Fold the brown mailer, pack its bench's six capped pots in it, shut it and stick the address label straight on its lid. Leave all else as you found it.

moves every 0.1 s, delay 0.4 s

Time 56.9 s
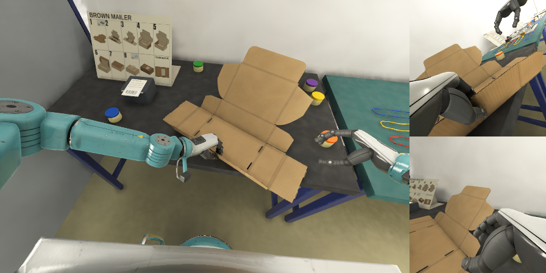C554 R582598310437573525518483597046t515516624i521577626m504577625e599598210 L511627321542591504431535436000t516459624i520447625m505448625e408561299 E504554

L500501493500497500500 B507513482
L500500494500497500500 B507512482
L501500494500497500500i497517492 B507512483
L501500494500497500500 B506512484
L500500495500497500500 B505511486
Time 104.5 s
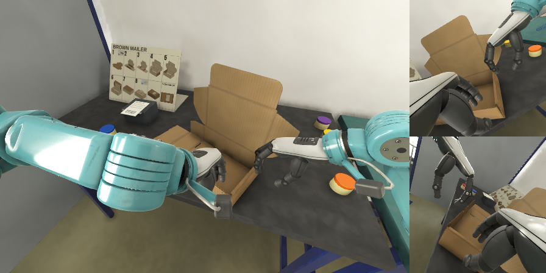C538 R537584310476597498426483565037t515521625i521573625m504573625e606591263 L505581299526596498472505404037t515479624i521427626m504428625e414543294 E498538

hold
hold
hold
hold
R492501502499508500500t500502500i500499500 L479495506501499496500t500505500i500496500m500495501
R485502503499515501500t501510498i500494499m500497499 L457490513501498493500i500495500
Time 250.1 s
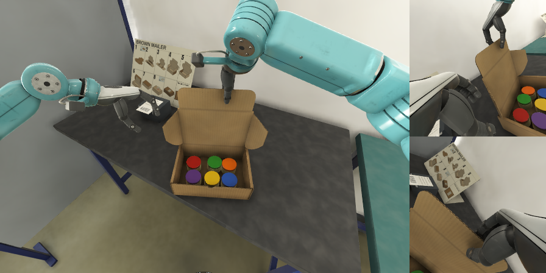C546 R515564352500600503507497600009t516534624i521560625m504556625e579536298 L457578343538592495440521423057t515489624i521417625m504417625e380560274 E504546

Rt500499500i500495500m500500499
Rt501507498i499497499m500496498
Rt502519493i499491495m500492496
Rt504530487i498485492m501489495
R500500500501501500500t504531485i499483491m501488494
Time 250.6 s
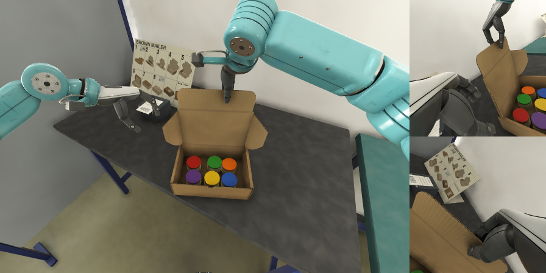C546 R515564352500600503507497600001t515537625i521554625m504553626e579536298 L457578343538592495440521423057t515489624i521417625m504417625e380560274 E504546

R501500504507501499500
R501501508514500499500i503483491e508501498
R501502509518500499500
R501503509519500499500
R501504507519500498500
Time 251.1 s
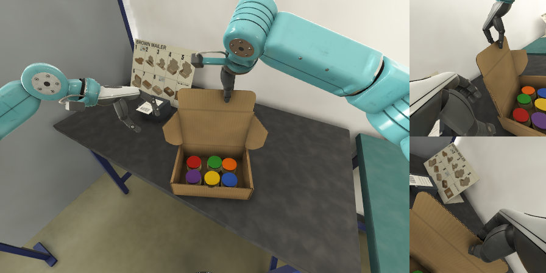C546 R515564353500600504508495600000t514540624i517552624m503552626e579536298 L457578343538592495440521423057t515489624i521417625m504417625e380560274 E504546

R501506504518500498500
R501507502518501499500t504528486i500481490m503486492
R501509502518501499500
R500510503519500498500e502512499
R500512503519500498500t503527487i498481491e501512499
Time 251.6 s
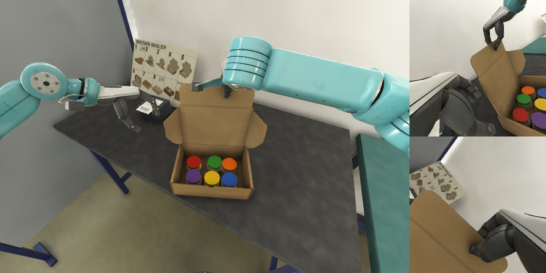C546 R516565358503593537506463593000t515541623i519553625m502553626e583538297 L457578343538592495440521423057t515489624i521417625m504417625e380560274 E504546

R500516504518500498500
R500519506518500498500
R501521508518501498500t503526487i500479490m504484491
R502523508518501498500
R501524508518500499500e492520499
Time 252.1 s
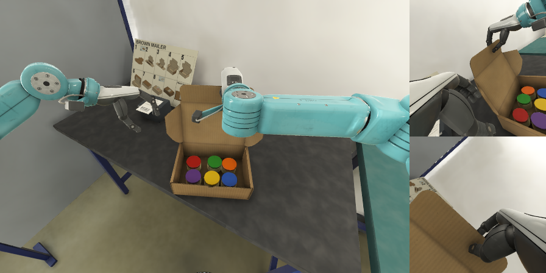C546 R516566360504575566506434575000t515542623i520554625m501553626e585544297 L457578343538592495440521423057t515489624i521417625m504417625e380560274 E504546

R500524508518500499500t501524488
R500525508517500498500
R499526508517500498500
R500526509518500498500
R499525508517499498500
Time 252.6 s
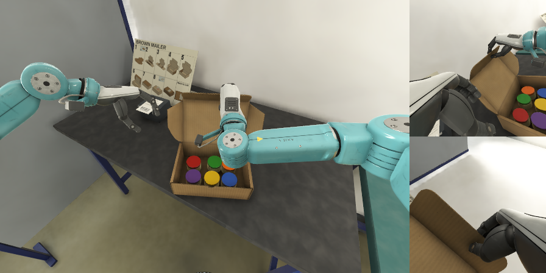C546 R516573364506548587504412548000t516543623i522554625m506554627e582553296 L457578343538593495440521423057t515489624i521417625m504417625e379560274 E504546

R499517504510499499500
R498506499502500500500
R498493487492500501500e509489502
R497482474484500501500e520478503
R496477467481500501500i497481491
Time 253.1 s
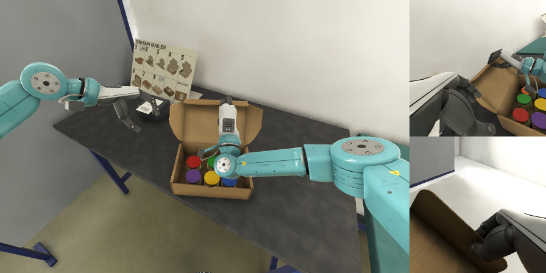C546 R517583369507518598501402518000t516542623i522554625m506554626e575566294 L457578343538593495440521423057t515489624i521417625m504417625e379560274 E504546

R496477467480500501500
R496477468480500501500
R496478470481500501500t502528486i497484491e507483502
R498486480488500500500
hold
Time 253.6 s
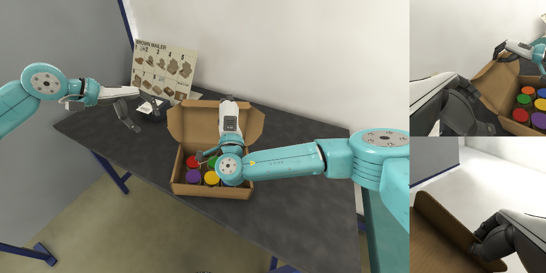C546 R516576358507537593503407537000t516540624i522552625m506552626e580560295 L457578343538592495440521423057t515489624i521417625m504417625e379560274 E504546

hold
hold
Rt501522490i500488494m499488493
R500500500t500508497i500496498m499496498
Rt500499500i500501500m499500500
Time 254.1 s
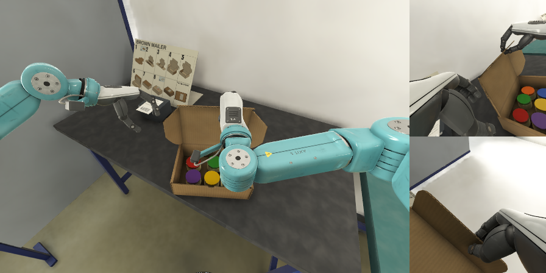C546 R515570347506556583504417556000t516540624i520552624m506552626e584554295 L457578343538592495440521423057t515489624i521417625m504417625e380560274 E504546

Rt500499500i500501500m500501500
Rt500499500i500502500m500502500
R500500500t500498500i500502500m500502500
Rt500495499i500506500m500507499
Rt500489500i500514501m500514499
Rt500485500i500518501m500518500
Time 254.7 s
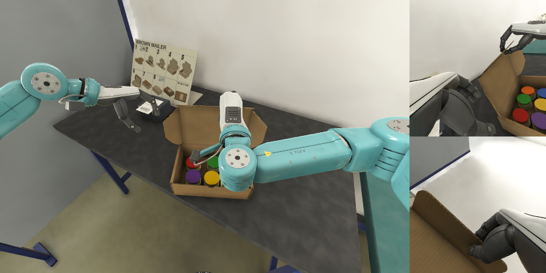C546 R515570347506556583504417556000t516538624i520553624m506553626e584554295 L457578343538592495440521423057t515489624i521417625m504417625e380560274 E504546

Rt500483501i501519501m500517500
Rt500483500i501517500m498515500
Ri501510500
Ri500504500
Rm499502500
